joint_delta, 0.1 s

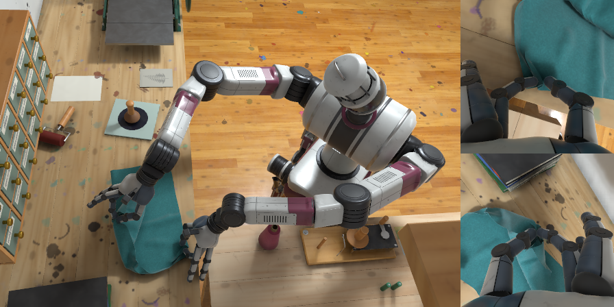R joints 144 38 75 65 76 61 -76, 923 -356 130, 65 -15 -75, 18 -92 34, 0, tips 0 -10 144, 23 77 146, 0 7 145, -23 77 145. L joints 137 -13 66 47 98 47 -56, 840 -177 14, 50 -31 -81, -50 -86 2, 9, tips 0 20 141, 23 -96 135, 0 -7 138, -23 -98 134. Torso joints 26. Camera 1161 106 1189, -48 -28 -83, -62 78 10

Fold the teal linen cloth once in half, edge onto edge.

R500500500499500500499501t500509496i500500500m500487494r500500500 L498499500496501500498535t500513505i500493495m500476508r500497498
